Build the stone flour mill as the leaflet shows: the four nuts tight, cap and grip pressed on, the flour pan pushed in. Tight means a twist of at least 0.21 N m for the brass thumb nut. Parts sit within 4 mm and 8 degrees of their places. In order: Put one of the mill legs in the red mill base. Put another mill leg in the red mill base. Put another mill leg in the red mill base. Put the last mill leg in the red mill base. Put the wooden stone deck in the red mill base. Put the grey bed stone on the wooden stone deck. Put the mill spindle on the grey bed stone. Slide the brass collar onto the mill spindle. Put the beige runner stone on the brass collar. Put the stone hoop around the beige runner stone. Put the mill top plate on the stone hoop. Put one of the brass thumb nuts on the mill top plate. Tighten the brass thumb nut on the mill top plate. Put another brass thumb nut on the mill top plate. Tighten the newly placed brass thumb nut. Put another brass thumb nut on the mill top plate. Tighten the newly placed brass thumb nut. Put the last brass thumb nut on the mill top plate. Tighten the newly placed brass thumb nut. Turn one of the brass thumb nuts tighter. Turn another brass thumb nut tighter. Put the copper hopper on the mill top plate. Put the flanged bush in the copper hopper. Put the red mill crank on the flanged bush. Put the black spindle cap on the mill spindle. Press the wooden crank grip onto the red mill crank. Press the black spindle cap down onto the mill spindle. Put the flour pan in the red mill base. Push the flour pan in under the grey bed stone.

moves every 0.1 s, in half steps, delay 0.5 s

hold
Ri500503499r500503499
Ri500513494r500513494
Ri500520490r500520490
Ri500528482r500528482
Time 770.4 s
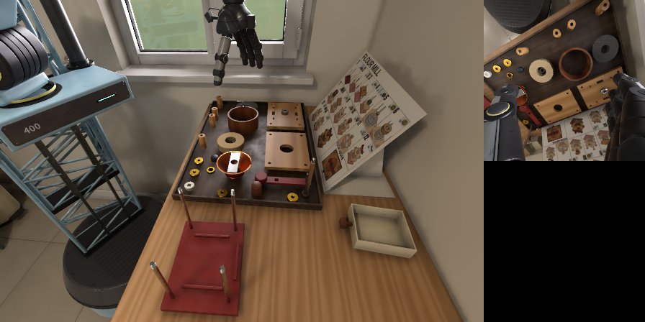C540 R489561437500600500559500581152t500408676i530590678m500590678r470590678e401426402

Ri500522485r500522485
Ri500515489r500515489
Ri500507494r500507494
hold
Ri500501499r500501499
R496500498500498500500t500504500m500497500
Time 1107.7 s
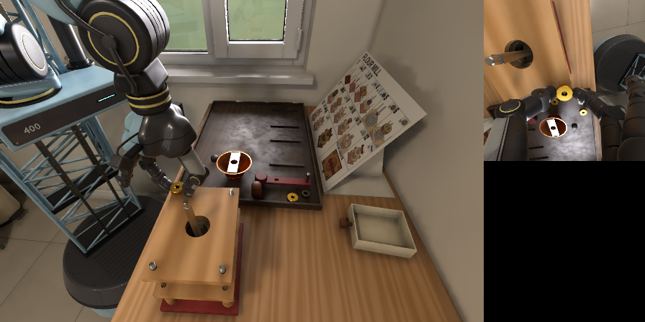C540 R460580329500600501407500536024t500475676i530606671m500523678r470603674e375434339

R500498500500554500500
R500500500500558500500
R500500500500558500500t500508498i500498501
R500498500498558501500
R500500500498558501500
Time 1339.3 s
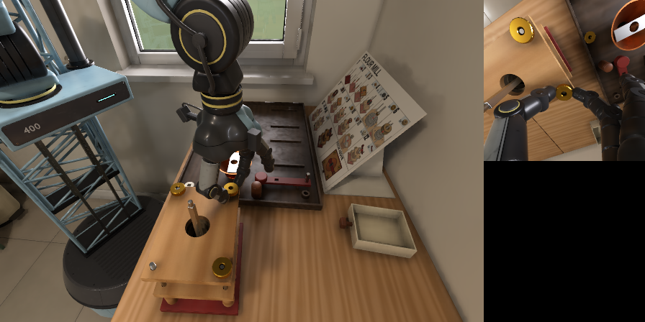C540 R487580328501600500564499577025t500474676i530599675m500523678r470595676e402437354

R498498501500558500500t500507498i500499500m500489497
R499500498500558500500
R499500498500558500500i500499500
R500498500500558500500i500498501m500490497
R500500500500558500500i500497501
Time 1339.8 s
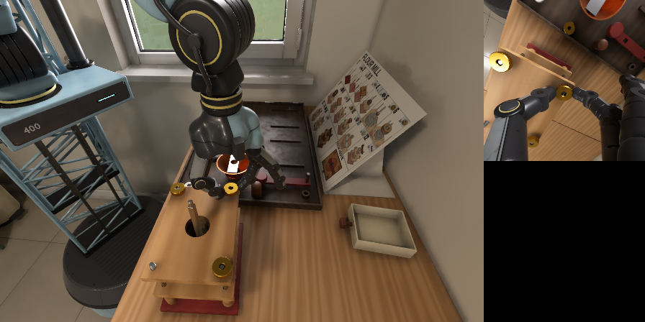C540 R488580328501600500594499534022t500475675i530599675m500521677r470595676e404436359

R500500500500558500500
R499500498500558500500
R499500498500558500500
R500500500500558500500
R498500501500558500500
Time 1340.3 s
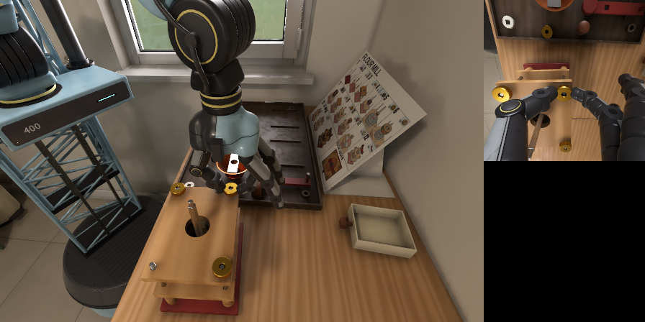C540 R488580328501600500598499482019t500477675i530597675m500520677r470595676e407436365

R498500501502558499500
R498500501502558499500
R499500498501560502500
R500500500501558502500
R498500501500556500500
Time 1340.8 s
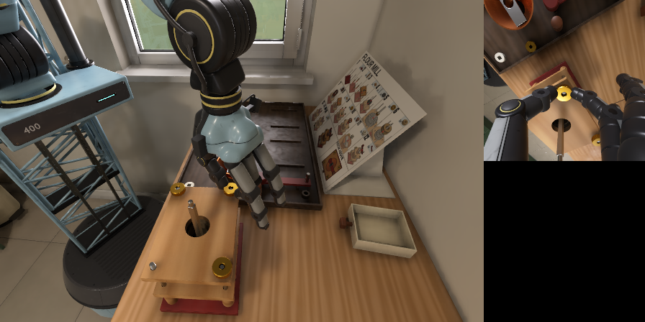C540 R488580328501600499576499435019t500477675i530594676m500519677r470595676e410435370

R498500501500550500500
R500500500500536500500
R500500500500518500500
hold
hold
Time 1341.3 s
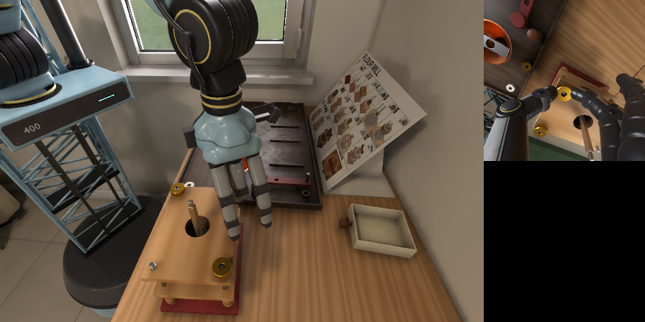C540 R488580328501600500533500405019t500477675i530594676m500520677r470595676e413436375

R498500501501498502500t500504499m500492497
R498500501503496503500t500501500m500497499
R500500500501478502500t500499500m500501500
R500500500501456502500
R500500500500428500500t500499500m500501500
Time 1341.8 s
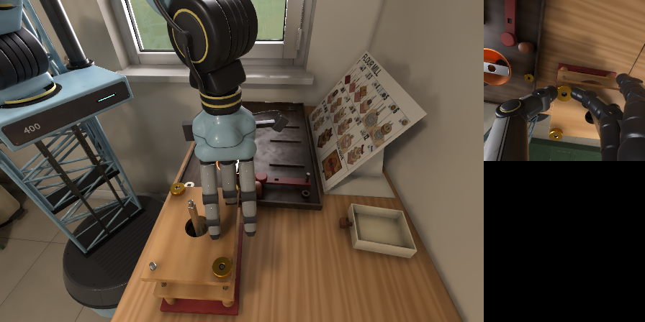C540 R488580328501600500506499400019t500477675i530594676m500520678r470595676e414436378

R499500498500410500500t500499500
R499498498500402500500t500497500m500502500
R499498498500402500500t500494500i500510495m500506500r500510495
R500500500500400500500i500517491r500517491
R500500500500400500500i500517491m500505500r500519489
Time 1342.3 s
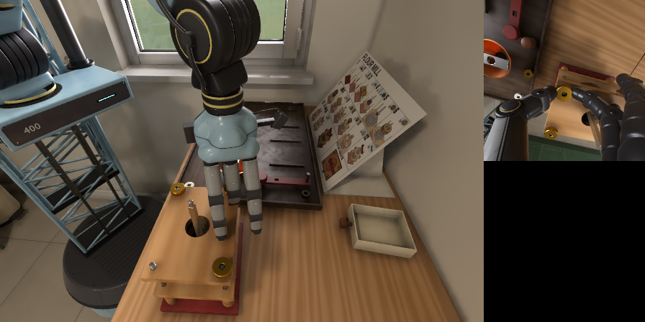C540 R488580328500600500522500402023t500476675i530594676m500522678r470595676e414436377

R500500500500400500500i500516489r500516489
R500500500500402500500i500514489r500512491
R500500500500402500500i500511491r500510492
R500500500500402500500i500508494r500507494
R498500501500400500500
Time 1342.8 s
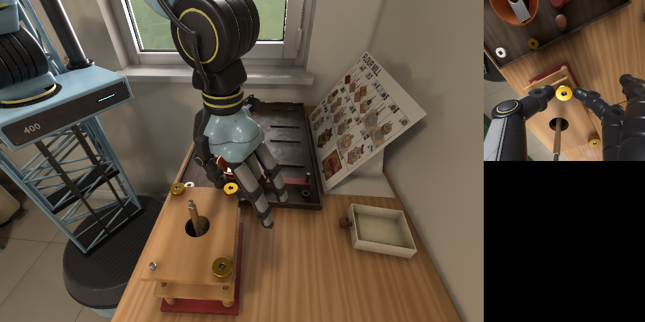C540 R488580328500600500588500452032t500471675i530602673m500527678r470603673e409436368

R498500501501400502500
R499500498501402502500r500502498
R500500497500402500500
R500498500500402500500
R498498501500402500500r500503497
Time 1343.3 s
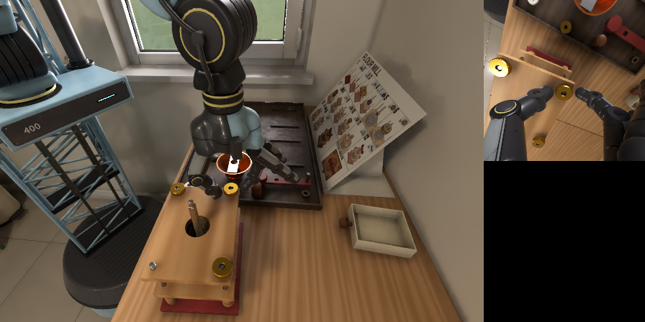C540 R488580328500600499592500538037t500469675i530623658m500529678r470623658e405436359

R500500500502402499500
R499500498502400499500
R499500498500400500500
R500500500500406500500
R503500500500424500500
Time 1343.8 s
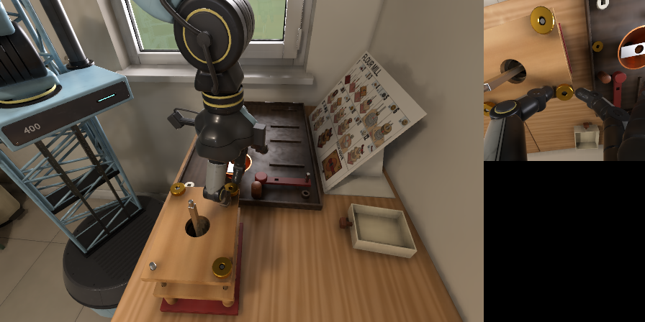C540 R487580328500600499528501596037t500469675i530625657m500529678r470622659e400438350

R503500500500446500500
R501502502500472500500
hold
hold
hold
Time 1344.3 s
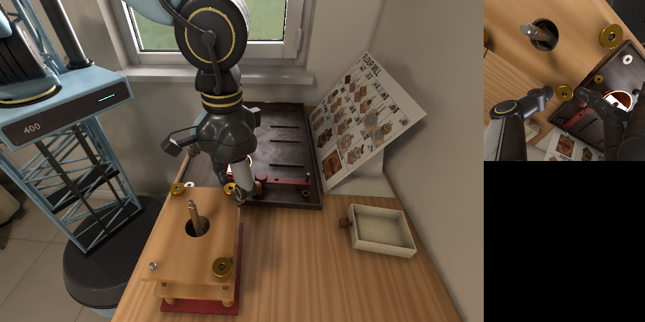C540 R487580328500600500443500582037t500469675i530625657m500529678r470622659e395442339

R500498500500500500500t500501500m500498500r500502498
Rt500504500m500495500
hold
Rt500504500m500495500r500503497
Rt500504501m500495500
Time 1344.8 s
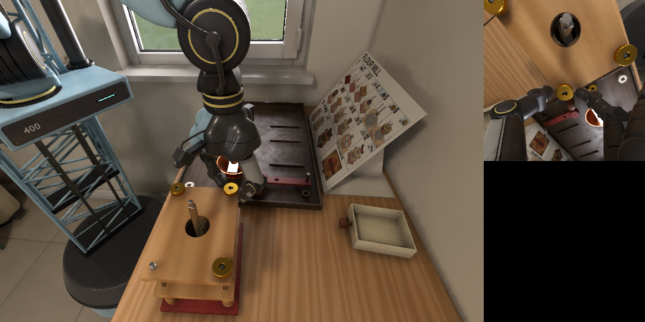C540 R488580328500600500424500565037t500469675i530625657m500529678r470622659e394444336

Rt500504501m500500499
Rt500501501
Rt500502499m500494498r500503497
Rt500504498i500496503m500489497r500500499
Rt500506497i500492507m500486496r500496503
Rr500494505
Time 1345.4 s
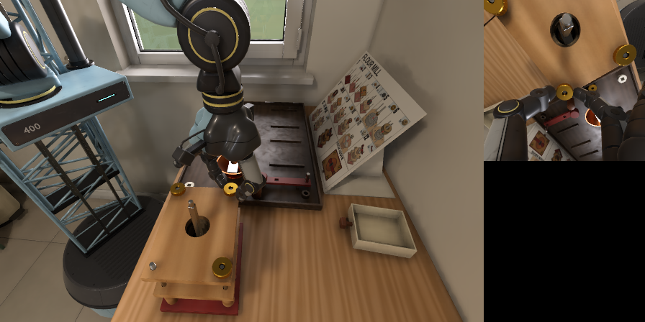C540 R488580328500600500424500565027t500474676i530625657m500524679r470621661e394444336

Rt500507498i500492506m500488497r500494504
Ri500492506r500496503
Ri500492506r500497502
Ri500492505r500495503
Rr500497502
Ri500497502r500497502
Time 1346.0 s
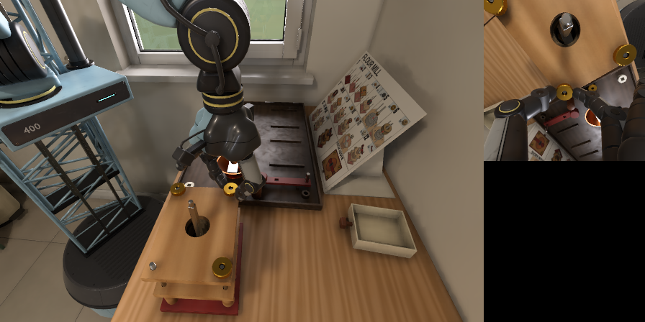C540 R488580328500600500424500565025t500475675i530618663m500523677r470613667e394444336

Ri500495503r500496502
Ri500495503r500498501
R500500500500506500500i500497501r500498501
R500500500500522500500i500498501r500497501
R500500500500538500500i500498501
R500500500500550500500i500496502r500497502
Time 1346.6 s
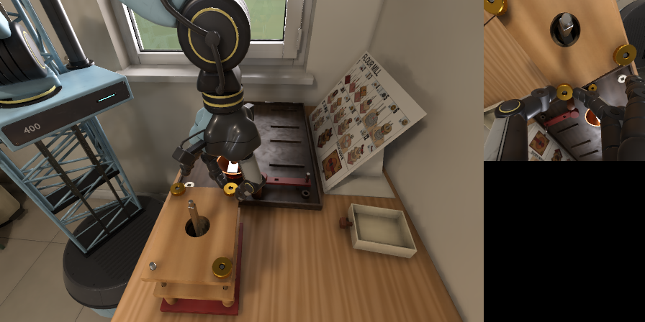C540 R488580328500600500424500565025t500475676i530607671m500523678r470607671e394444336

R500500500500556500500i500497501r500495502
R499500498500560500500
R500500500500560500500i500498501r500498501
R500500500499558498500i500497501r500497501
R500500500499558498500
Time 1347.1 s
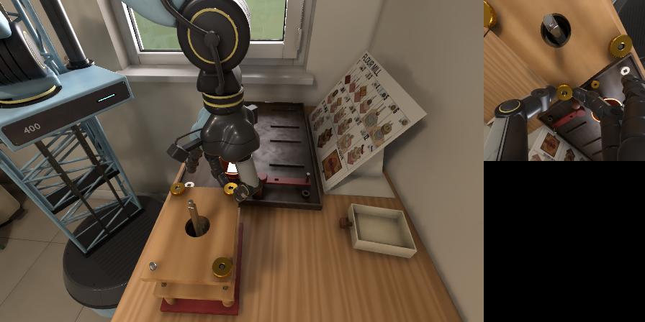C540 R488580328500600500438500578025t500475676i530601674m500523678r470601674e394443338

R500500500500558500500
R500500500500558500500
R500500500500558500500
R498500501500558500500
R500500500500558500500
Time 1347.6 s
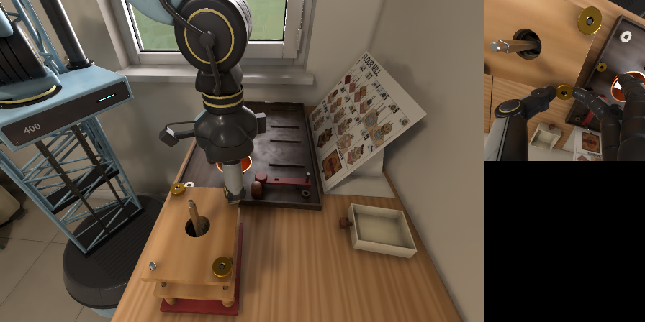C540 R488580328501600500486500599025t500475676i530596676m500523678r470596676e397440344

R500500500500558500500
R498500501500558500500
R498500501500558500500
R500500500500558500500
R500500500500558500500
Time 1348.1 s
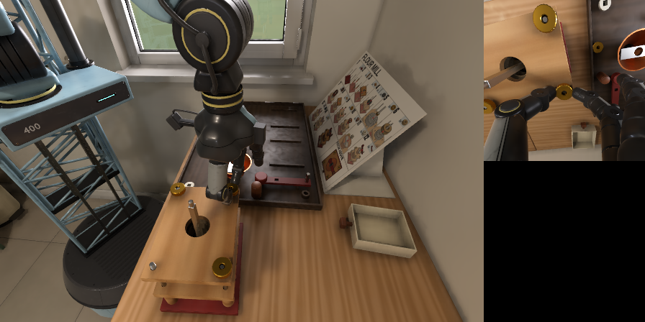C540 R488580328501600500538500593025t500474676i530595676m500523678r470594676e400438350

R498500501500558500500
R500500503500558500500
R501500502500558500500
R500500500500558500500
R500500500500558500500
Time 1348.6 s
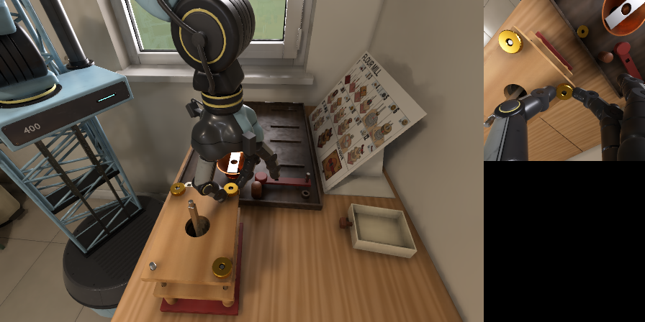C540 R488580328501600499579500561025t500474676i530595676m500522678r470594676e403437356

R500500503500558500500
R501500502500560500500
R501500502500558500500
R501500502500558500500
R500500500500558500500
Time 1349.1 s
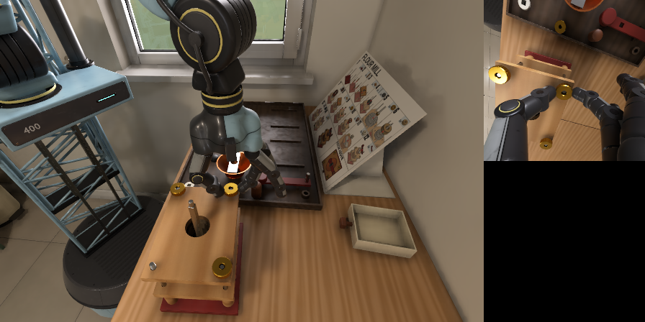C540 R488580328500600499599500513025t500474676i530595676m500522678r470594676e405436361

R500500500500558500500
R501500502500558500500
R501500502500558500500t500508497i500499500m500490497
R500500500500558500500
R500498500500558500500
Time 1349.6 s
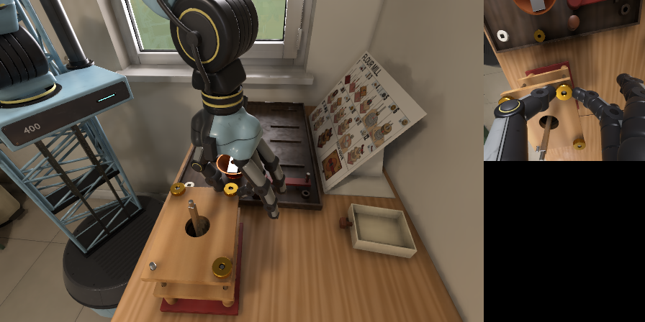C540 R488580328500600499592500461025t500474676i530595676m500522678r470594676e408436367

R500498500500558500500
R503500500500558500500
R502500499500558500500
R500500500500552500500
R500498500500544500500
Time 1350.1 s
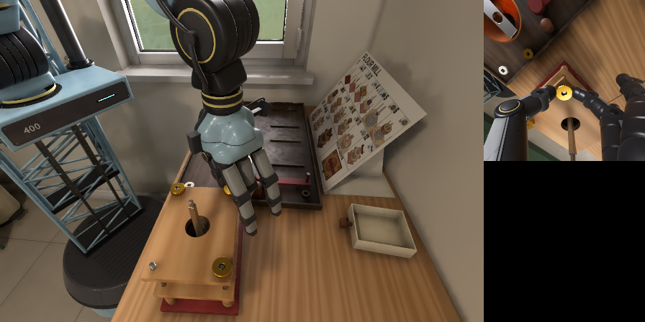C540 R487580328500600500560500420025t500474676i530594676m500522678r470594676e411436372

R500498500500526500500
hold
hold
Rt500506498m500493498
Rt500502500m500498500
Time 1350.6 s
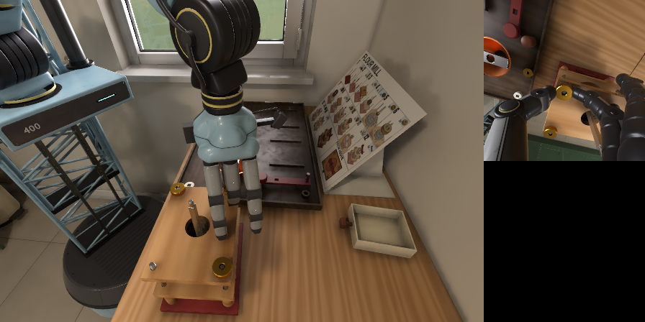C540 R488580328500600500514500401025t500474676i530594676m500522678r470594676e414436377

Rt500499500m500501500
hold
Rt500499500m500501500
Rt500499500
Rt500496500i500502499m500504500r500502499
Rt500495500
Rt500497500i500505498m500504500r500505498
Ri500514493r500515492
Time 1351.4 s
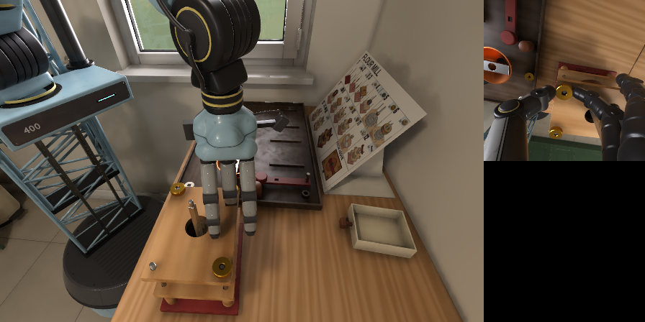C540 R488580328500600500507500400029t500473676i530594676m500525679r470594676e414436378

R500500500500496500500i500517491r500517490
R500500500500476500500i500516490r500516490
R500500500500452500500i500515489r500515489
R500500500500426500500i500513490r500512491
R500500497500410500500i500509493r500509493
R500500497500402500500i500505496
R499500498500402500500r500502498
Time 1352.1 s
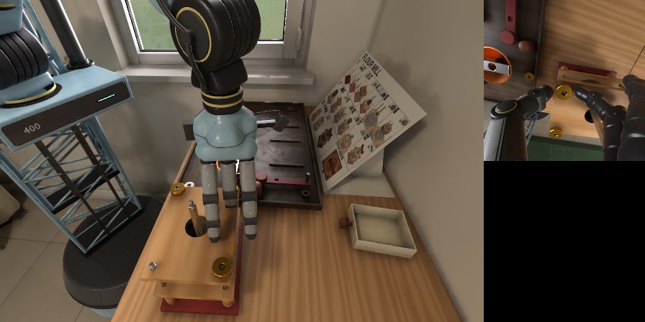C540 R488580328500600500508500400037t500469676i530606670m500529679r470607670e414436378

R498500501502402499500
R500500500502400499500
R499500498500400500500
R499500498500402500500
R498498501500402500500
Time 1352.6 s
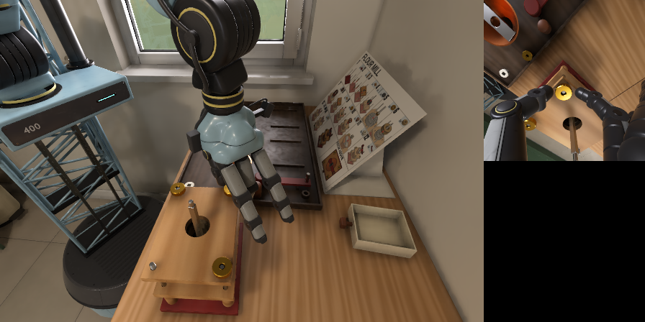C540 R488580328500600499567500426037t500469676i530623658m500529679r470624658e411436372

R500500500500402500500
R498500501501400502500
R500500500501400502500
R499500498500402500500
R500500500502402499500
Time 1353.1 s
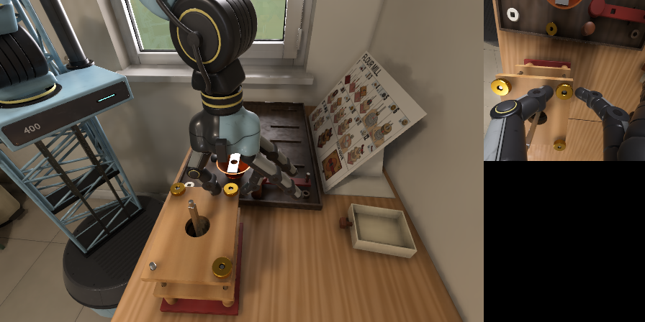C540 R487580328500600500600500506037t500469676i530624657m500529679r470624657e406436362

R501500502502402499500
R500502500500402500500
R500500500500402500500
R501500502500400500500
R500500500500400500500
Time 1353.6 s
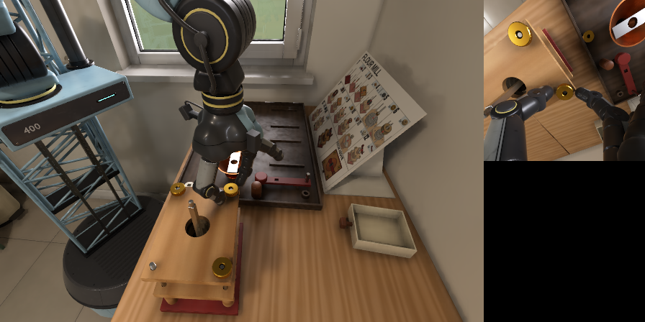C540 R487580328500600500558500581037t500469676i530624657m500529679r470624657e401438353

R499500498500408500500
R500500500500426500500
R500502500500448500500
R500502500500474500500
hold
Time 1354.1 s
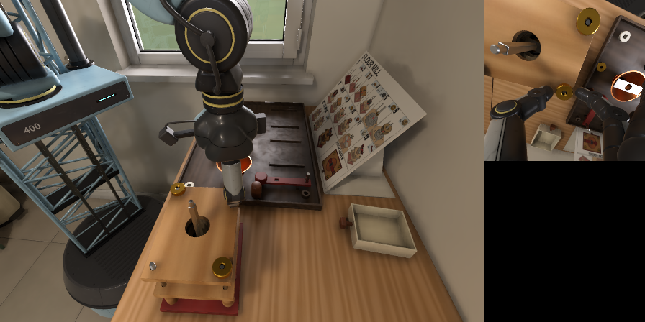C540 R487580328500600500473500596037t500469676i530624657m500529679r470624657e397441343

hold
Rt500501500m500498500
Rt500505500m500494500
hold
Rt500505500m500494500
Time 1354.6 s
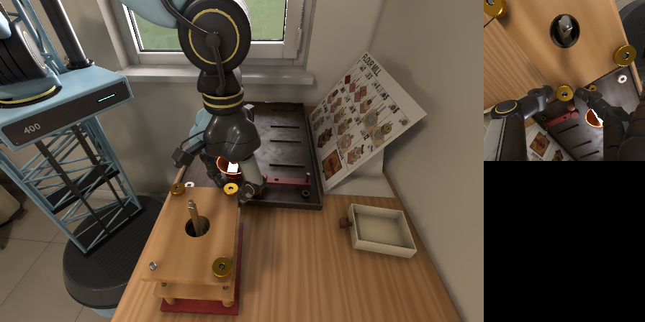C540 R487580328500600500424500565037t500469676i530624657m500529679r470624657e394444336

Rt500505500m500494500
Rt500505500m500494500
Rt500505500m500497499
Rt500505500m500499499
R500500500t500501499m500496498
Rt500504498i500497502m500491497r500497503
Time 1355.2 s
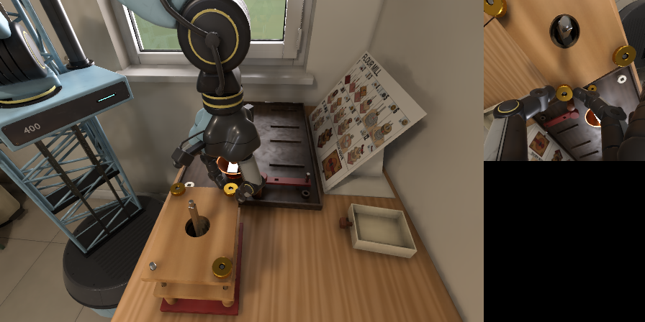C540 R487580328500600500424500565028t500473676i530624657m500524679r470624657e394444336

Rt500506497i500493506m500487496r500493506
Rt500507497i500492506m500487496r500493506
Ri500492506r500492506
Rt500507498i500492506r500492506
Ri500492505r500492506
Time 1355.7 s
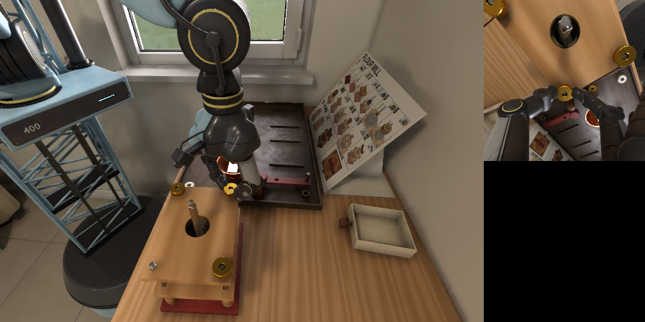C540 R487580328500600500424500566020t500478676i530624657m500521678r470624657e394444336

Ri500492505r500492505
R500500500500514500500i500492505r500492505
R500500500500532500500i500492505r500492505
R500498500500548500500i500492504r500492505
R500500500500556500500i500491504r500492504
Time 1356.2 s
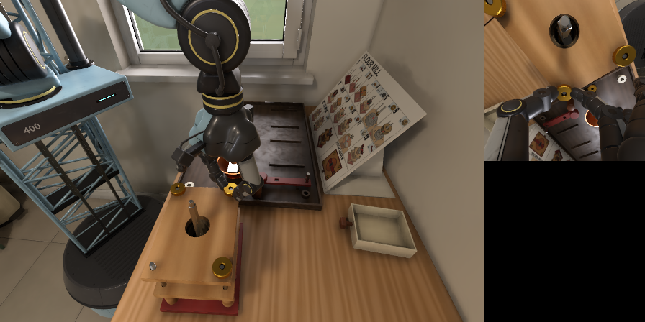C540 R487580328500600500424500566018t500478675i530614665m500519678r470615665e394444336

R500500500500558500500i500492504
R500498500500558500500
R500498500500558500500r500496502
R500498500500558500500
R500498500500558500500
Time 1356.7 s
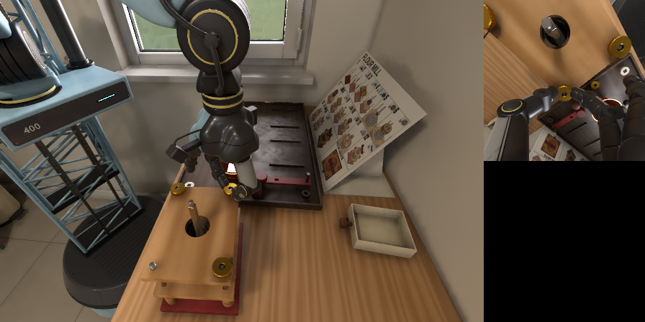C540 R487580328500600500439500579018t500478676i530602672m500519678r470603672e395443338

R502498499500558500500
R500498500498560501500
R500498500497560500500
R500498500499558498500
R499498498500558500500
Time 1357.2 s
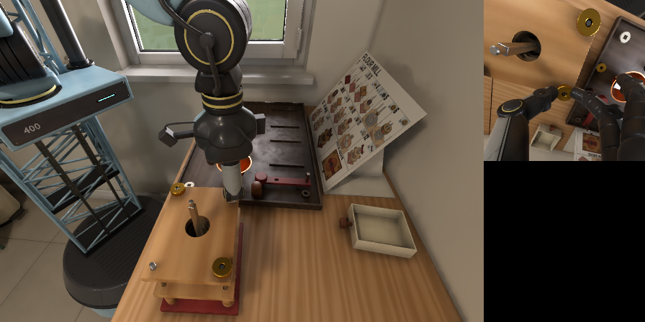C540 R487580328500600500487500599018t500478676i530594676m500519678r470595676e397440344

R500498497500558500500
R500498500498558501500
R500498500500558500500
R500498500500558500500
R499498498500558500500
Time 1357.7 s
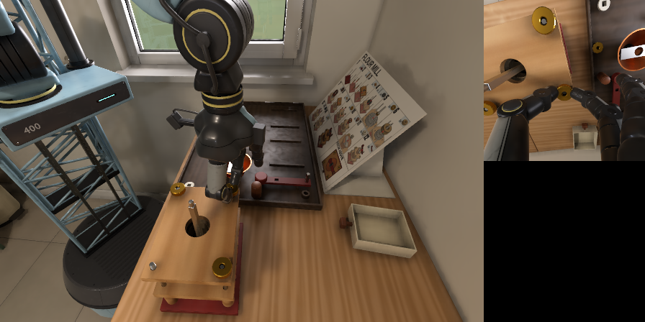C540 R487580328500600500539500592018t500478676i530594676m500519678r470594677e400438351

R499498498498558501500
R500498500498558501500
R500498500500558500500
R500498500499558498500
R499498498500558500500
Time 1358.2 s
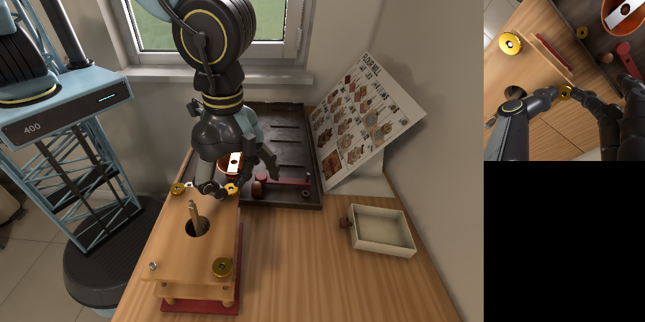C540 R487580328500600500580500560018t500478676i530594676m500519678r470594677e403437356

R497498500498558501500
R499500498498558501500
R498498501500558500500
R498498501500558500500
R498498501500558500500
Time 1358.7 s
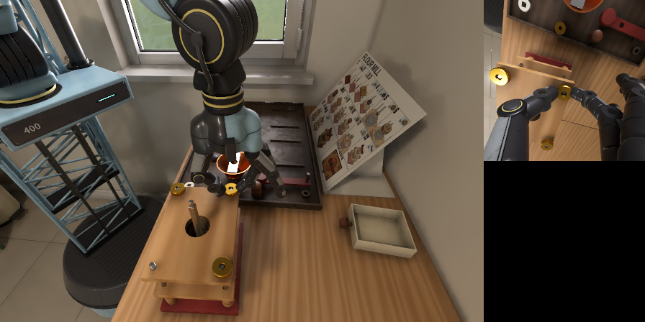C540 R487580328500600500599500512018t500478676i530594676m500519678r470594677e406436362

R498498501498558501500
R497498500500560500500
R500498500500560500500
R500498500500558500500
R498498501498558501500
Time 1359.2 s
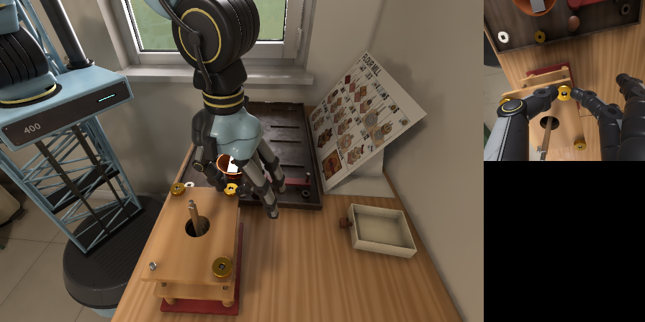C540 R488580328499600500592501460018t500478676i530594676m500519678r470594677e409436367

R498498501500558500500
R498498501500558500500
R498498501500554500500
R498498501498548501500
R498498501500532500500
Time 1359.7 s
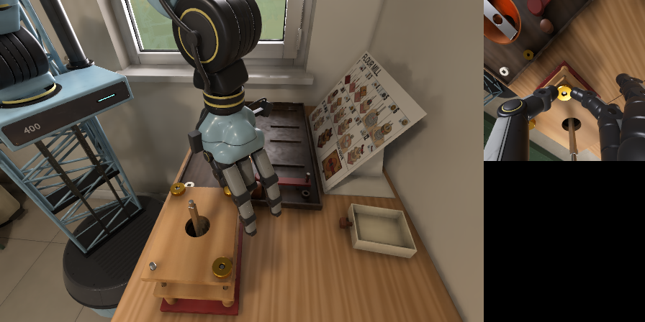C540 R488580328499600500559500419018t500478676i530594676m500519678r470594677e412436373

R500498500500514500500
hold
hold
R498498501499500498500t500504498m500491497
R498498501500496497500t500501500m500498500
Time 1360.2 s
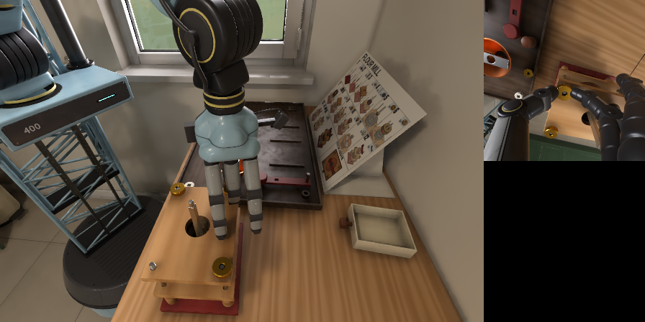C540 R488580328499600500513500401018t500478676i530594676m500519678r470594677e414437378

R498500501500478497500t500499500m500501500
R500500500500454500500
R500500500500428500500t500499500m500501500
R499502498500412500500t500498500i500502499m500501500r500502499
R497500500500402500500t500495500m500504500
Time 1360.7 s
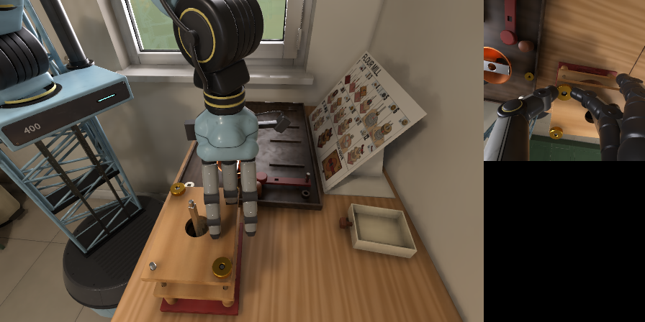C540 R488580328499600500506500400018t500478676i530594676m500519678r470594677e415437378

R497498500500400500500t500492500i500514493m500507499r500515492
R500498500500400500500t500494500i500520489m500506499r500519489
R499500498500402500500i500520488r500519488
R499500498500402500500i500516489r500516489
R499500498501400502500i500511491r500512491
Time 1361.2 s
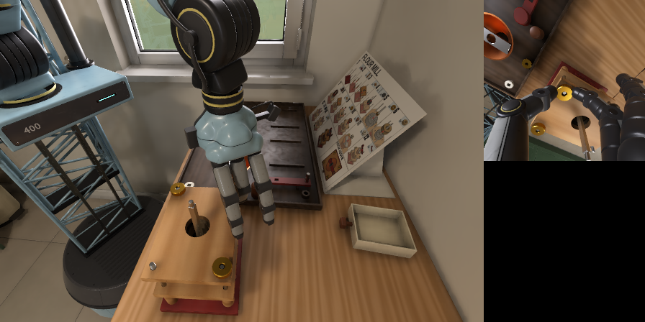C540 R488580328500600500551500414024t500476676i530594676m500523679r470594677e412436374

R500498500501400502500i500507494
R500500500500402500500i500504496r500503497
R500500500500402500500r500502498
R500500500500402500500
R500500500500402500500r500504497
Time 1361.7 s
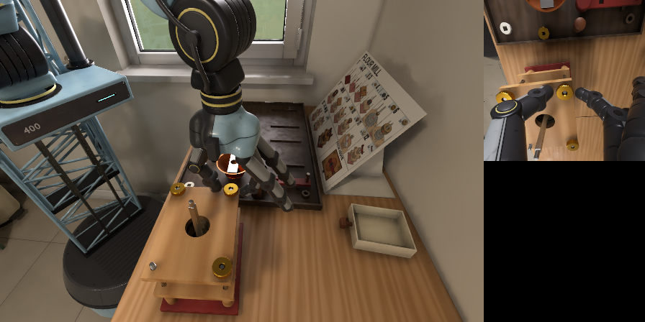C540 R487580328500600499599499486037t500469676i530617664m500529678r470616664e407436365

R500500500502400499500
R500498500503400500500r500502498
R500498500500402500500
R500500500500402500500
R498500501500402500500
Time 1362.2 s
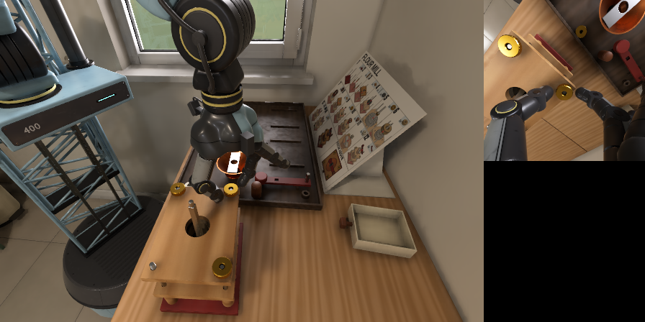C540 R487580328500600500573500568037t500469676i530624657m500529678r470622659e402437355

R500500500500402500500
R500500500500406500500
R500498500500422500500
R500500500500444500500
R500502500500472500500
